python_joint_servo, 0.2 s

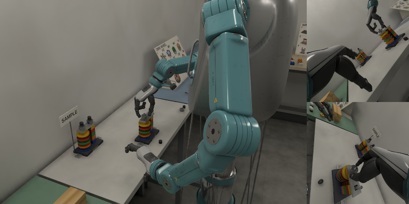R joints 20 23 -60 105 13 -59 25, 351 -22 133, 0 0 -100, 77 64 0, 18, tips 17 25 124, 15 70 126, 6 44 70. L joints -20 48 -40 86 35 37 -5, 274 250 82, 55 -33 -77, -66 40 -64, 96, tips 15 12 123, 21 -106 124, 4 -106 125. Torso joints 503. Base. Camera -36 970 710, 30 -85 -44, -94 -33 0
right.servo_j([0.342, 0.409, -1.045, 1.833, 0.227, -1.036, 0.428])
right.gripper.move(0.018)
right.move_thumb(0.017, 0.025, 0.124)
right.move_index(0.015, 0.070, 0.126)
right.move_middle(0.006, 0.044, 0.070)
left.servo_j([-0.354, 0.832, -0.693, 1.499, 0.606, 0.646, -0.086])
left.gripper.move(0.096)
left.move_thumb(0.015, 0.012, 0.123)
left.move_index(0.021, -0.106, 0.124)
left.move_middle(0.004, -0.106, 0.125)
torso.move(0.503)
base.move(0.000, 0.000, 0.000)

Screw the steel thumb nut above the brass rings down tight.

right.gripper.move(0.014)
right.move_thumb(0.001, 0.029, 0.124)
right.move_index(0.029, 0.066, 0.126)
right.move_middle(0.006, 0.044, 0.069)
